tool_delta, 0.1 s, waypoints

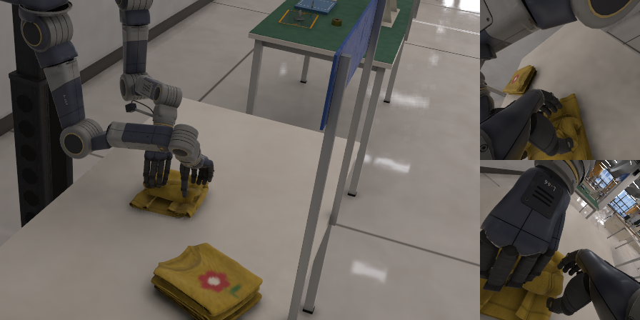R -35 986 1531, 0 100 0, 33 0 94, 60, tips 15 9 125, 21 84 125, 4 85 125, -12 85 122, -27 87 109. L -149 987 1564, 0 100 1, 7 -1 100, 61, tips 15 -9 124, 21 -85 125, 4 -85 125, -13 -85 122, -28 -86 109. Base. Camera 1051, 5 50 86, 99 -11 0

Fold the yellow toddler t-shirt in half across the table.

R501502493500501500499t500500500i500501500m500500500r500500500l500499500 L499502493500500500501t500500500i500500500m500501500r500500500l501500500 B500500500
